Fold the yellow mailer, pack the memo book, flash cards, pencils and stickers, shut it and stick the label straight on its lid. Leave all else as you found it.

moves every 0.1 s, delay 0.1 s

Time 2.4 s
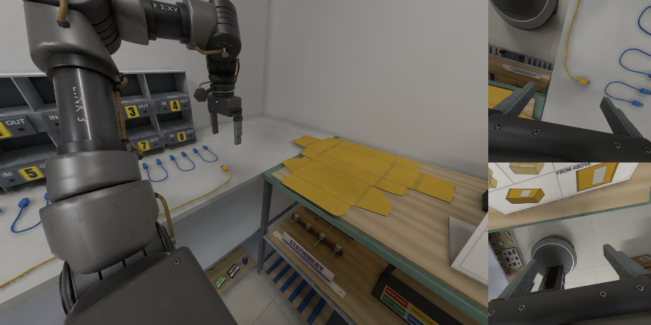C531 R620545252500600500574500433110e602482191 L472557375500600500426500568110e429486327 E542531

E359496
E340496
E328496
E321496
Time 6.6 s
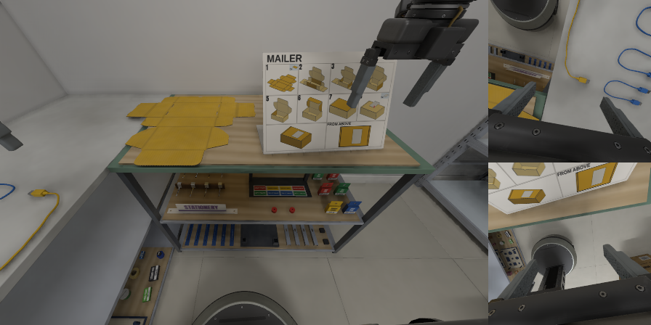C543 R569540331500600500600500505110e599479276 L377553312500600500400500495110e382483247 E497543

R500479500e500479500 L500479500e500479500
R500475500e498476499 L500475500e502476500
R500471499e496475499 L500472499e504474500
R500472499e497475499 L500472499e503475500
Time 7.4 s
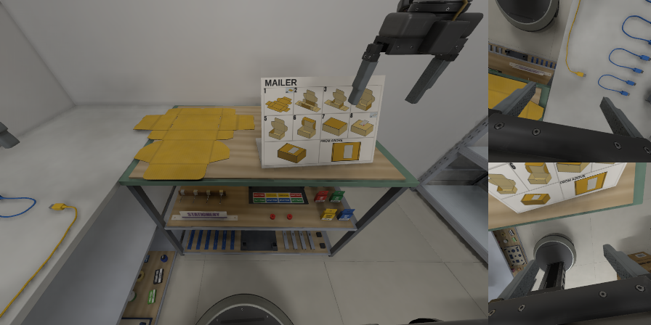C543 R569539331500600500600500505110e598477275 L377551312500600500400500495110e383481247 E497543

R501478500e501478500 L500478500e499478500
R501477500e500478500 L500477500e500478500
R500478500e501478500 L500478500e500478500
R500479500e501478500 L500478500e500478500
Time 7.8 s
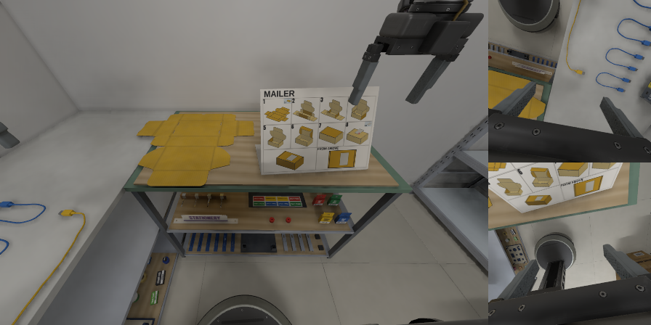C543 R569539331500600500600500505110e598477275 L377551312500600500400500495110e383481247 E497543

R500478500e500477500 L500477500e500477500
R500477500e500477500 L500477500e500477500
R500477500e500477500 L500478500e499477500
R500476500e500477500 L500477500e500477500
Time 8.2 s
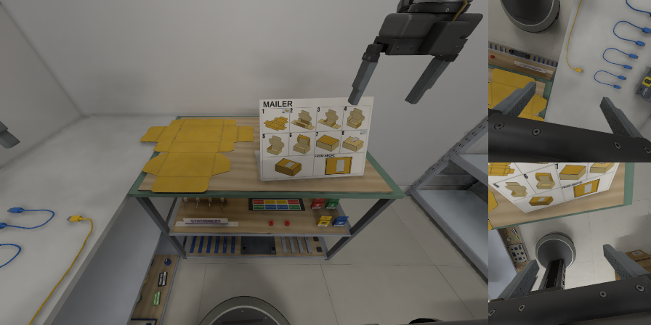C543 R569539331500600500600500505110e598478275 L377551312500600500400500495110e383482247 E497543

R500476500e500477500 L500476500e500477500
R500477500e500477500 L500477500e500477500
R500477500e500477500 L500476500e500477500
R500477500e500477500 L500477500e500477500
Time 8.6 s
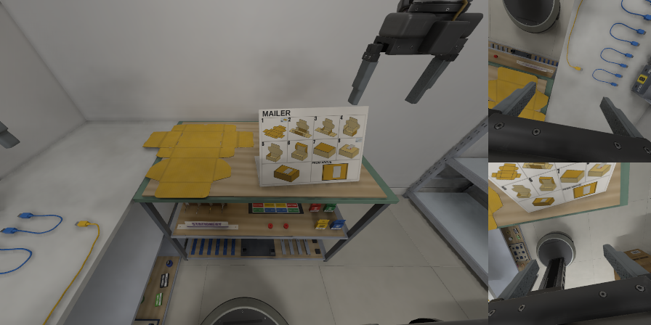C543 R569539331500600500600500505110e598478275 L377551312500600500400500495110e383482247 E497543

R500477500e501477500 L501477500e500477500
R500478499e501477500 L501478499e500477499
R500477500e501477500 L500477500e499477500
R500477500e500477500 L500477500e499477500
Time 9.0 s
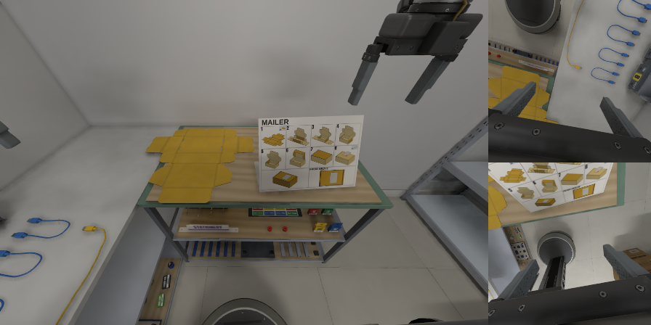C543 R569539331500600500600500506110e598477275 L377551312500600500400500495110e383481247 E497543

R500477500e500477500 L500477500e500477500
R500477500e500477500 L500477500e500477500
R500476500e500477500 L500476500e501476500
R500476500e500477500 L500476500e500477500
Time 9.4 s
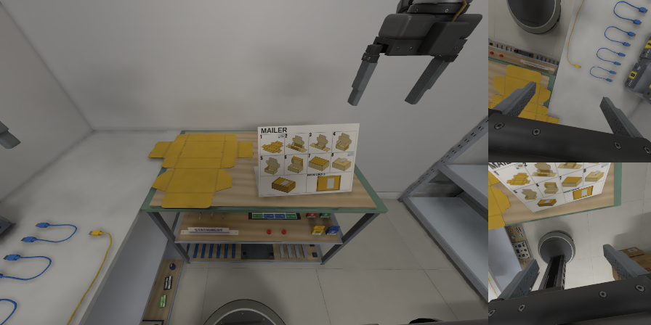C543 R569539331500600500600500505110e598477275 L377551312500600500400500495110e383481247 E497543

R500477500e500477500 L500477499e500477500
R500478499e501478500 L500478499e499478500
R500477500e501477500 L500477500e500477500
R500477500e500477500 L500477500e500477500
